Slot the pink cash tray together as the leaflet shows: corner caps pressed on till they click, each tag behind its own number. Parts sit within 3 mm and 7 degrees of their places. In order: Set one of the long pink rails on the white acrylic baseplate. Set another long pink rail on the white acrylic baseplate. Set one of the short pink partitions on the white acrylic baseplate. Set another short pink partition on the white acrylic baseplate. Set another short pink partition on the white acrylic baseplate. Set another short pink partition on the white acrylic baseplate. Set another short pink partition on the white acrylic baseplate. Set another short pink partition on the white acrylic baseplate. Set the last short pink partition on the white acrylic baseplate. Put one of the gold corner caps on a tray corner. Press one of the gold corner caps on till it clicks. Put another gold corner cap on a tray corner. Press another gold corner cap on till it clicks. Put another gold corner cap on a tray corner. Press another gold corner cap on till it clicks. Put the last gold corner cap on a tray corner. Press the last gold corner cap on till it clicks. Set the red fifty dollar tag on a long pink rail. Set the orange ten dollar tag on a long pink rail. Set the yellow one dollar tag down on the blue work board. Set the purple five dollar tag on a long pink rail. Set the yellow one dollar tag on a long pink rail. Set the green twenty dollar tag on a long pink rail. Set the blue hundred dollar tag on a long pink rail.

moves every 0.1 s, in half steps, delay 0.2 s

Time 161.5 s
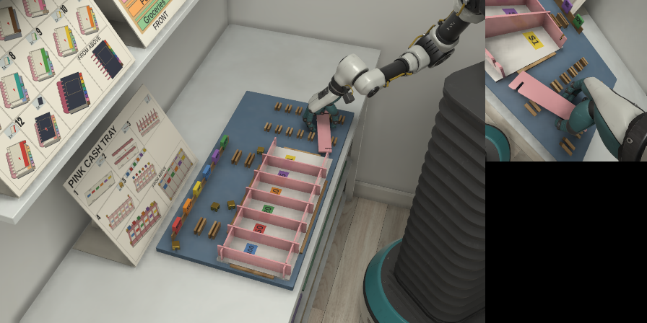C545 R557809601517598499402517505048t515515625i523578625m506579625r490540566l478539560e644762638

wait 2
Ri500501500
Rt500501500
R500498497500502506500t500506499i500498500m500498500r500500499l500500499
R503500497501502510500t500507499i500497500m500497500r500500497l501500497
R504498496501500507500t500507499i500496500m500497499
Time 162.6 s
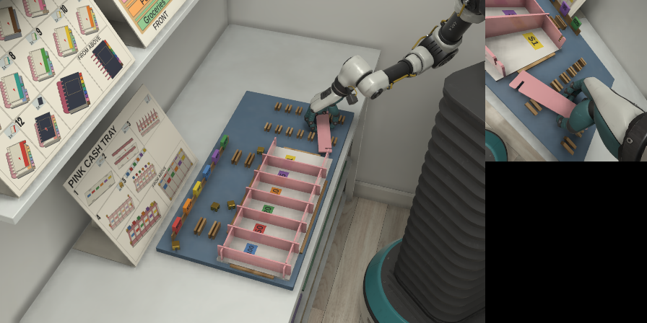C545 R558809601513599500401513506037t515523624i524575625m506575625r490540562l479539556e647763638

R504498496500500497500t500504499i500496499m500497499r500501498l500501498
R503498497500500497500t500504499i500496499m500497499r500501498
R503498497500500497500i500497500m500497500l500501499
R503498497500500497500r499501499l500501499
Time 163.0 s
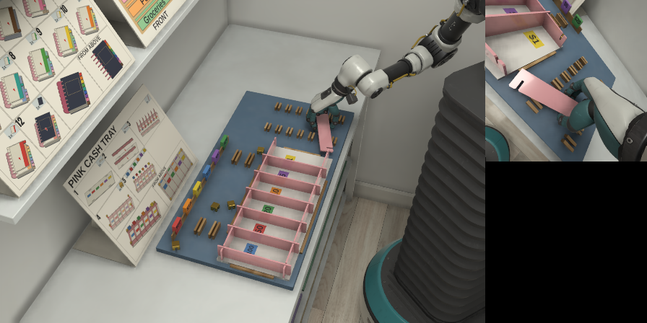C545 R558809601516599499401516506029t515527623i523571625m506571624r490541559l479540553e646763638

R503498497499500496500t500503500i500498500
R501496499500500494500i500497500m500499500
R499496499500500494500t501504500m500499500
R499496499500500494500i500496500m500498500
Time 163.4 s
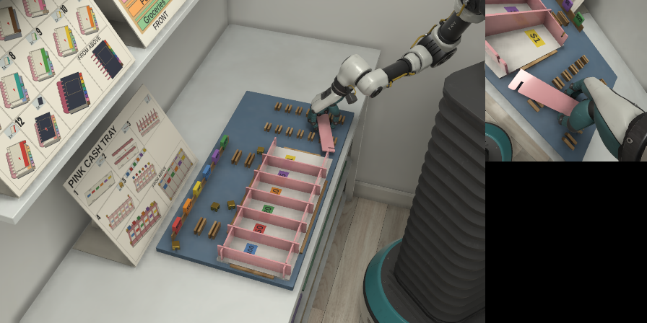C545 R559809601518598499402518506027t515527623i523570625m506569625r490542558l478541552e646762638

Rt501505499m500498500
R500496497502500496500t501506499i499496499m500498500
R500496497500500494500t500504499i500497499m500498499
R497496497499500496500t500503500m500498500
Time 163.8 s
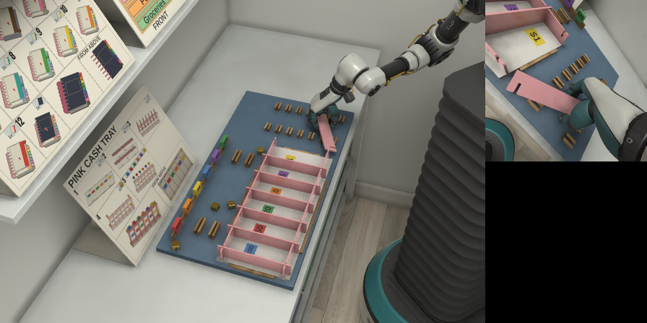C545 R559809601522598499403522506021t516530623i524567625m506567625r490542558l478541552e644762639

R499496499499500496500i500498500
R500498497500500494500
R500496497500500494500m500499500
R499496496t499500500r500500501l500500501
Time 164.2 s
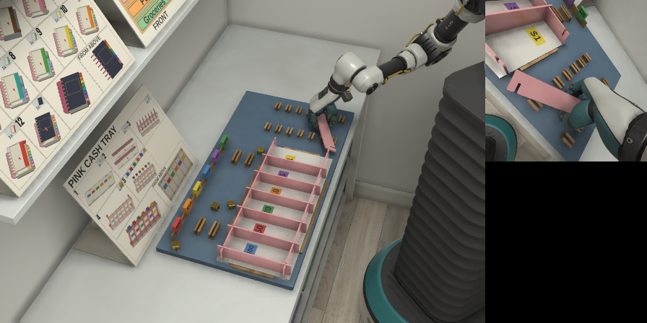C545 R559809601525597499403525506016t516533623i524564625m506565624r490542558l478541552e642762639

R499496499502500496500t500497500i500501500m500501500r500500502l500499502
R499498499500500494500r500500503l501499502
R499496499499500496500t500497501r500499503l501499502
R499496499499500496500t500498501i500501501l501499502
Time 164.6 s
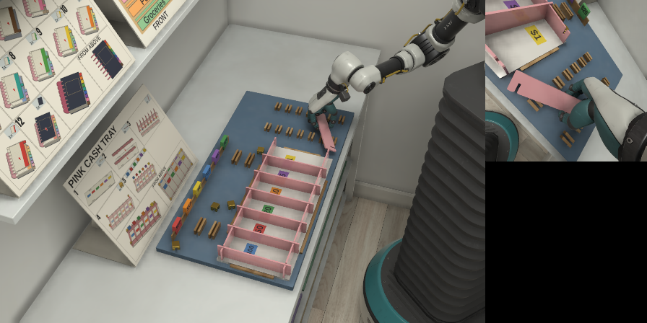C545 R559808601529596499404529506017t515532623i523564625m506564624r490542559l478540554e640762638

R499496499500500494500r500499502l500500502
Rt500497500i500501500m500501500r500499505l500499504
R500496497502500496500m500501501
Rr500500502l500500502
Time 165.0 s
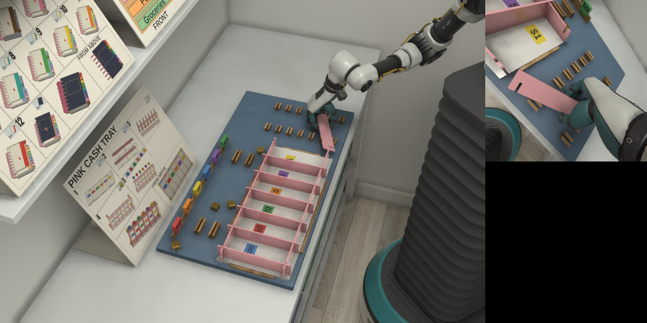C545 R559808601532595498406532506021t515529624i523566626m506565625r490540563l479540556e638761639

hold
hold
hold
R499498499500500497500
R499498499500500494500
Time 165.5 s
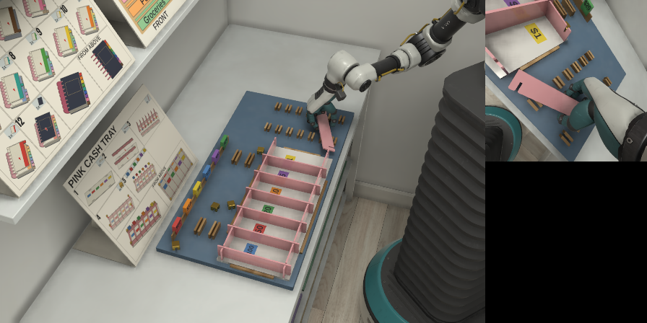C545 R559808601534594499406534506024t515527624i523566625m506566625r490540566l478539559e637761638

R499496499500500494500
R499498499500500494500
R499498499499500496500
R500496497499500496500
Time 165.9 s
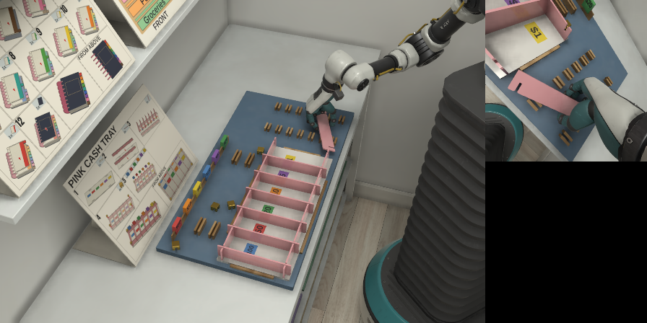C545 R559808601537593498407537506024t515527624i523566625m506566625r490540566l478539559e635761638

R500496497500500494500
R499496499
R500496497499500496500
R500496497500500494500
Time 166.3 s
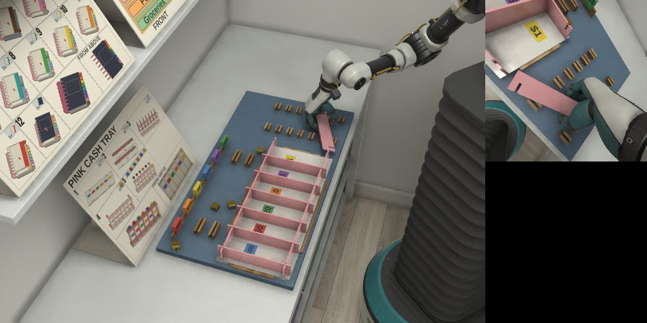C545 R558808601541591498409541506024t515527624i523566625m506566625r490540566l478539559e633761637

hold
R499496499500500497500
R499496499500500494500
R499496499500500494500
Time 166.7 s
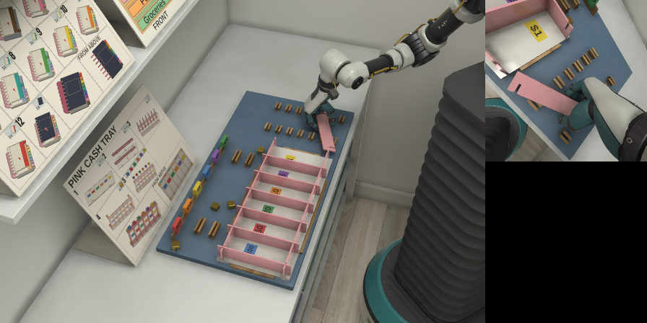C545 R558808601543590498410543505024t515527624i523566625m506566625r490540566l478539559e632761637

R500496497499500496500
R501496499499500496500
R501496499500500494500
R499496499
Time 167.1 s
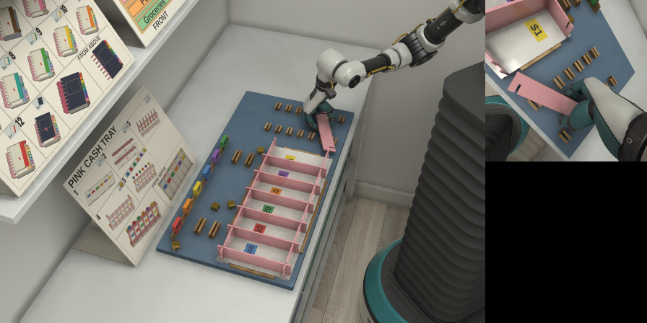C545 R558807601547588497412547505024t515527624i523566625m506566625r490540566l478539559e630761636

R499498499502500496500
hold
hold
R500496497t500502500i500499500m500497500
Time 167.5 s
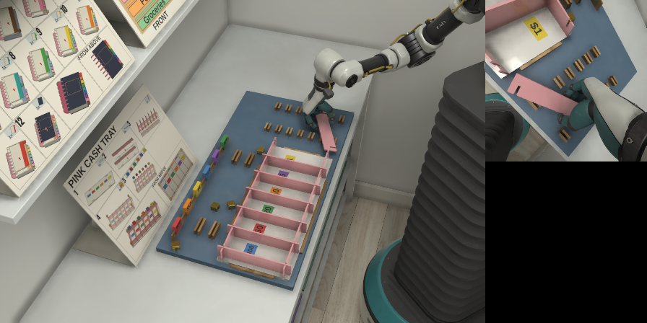C545 R558807601550587498413550505024t515527624i523566625m506566625r490540566l478539559e629761635

Rt500504500i500496500m500495500
Rt500504500m500495499
Rt500504500i500496500m500494499
Rt500503500i500496500m500495500
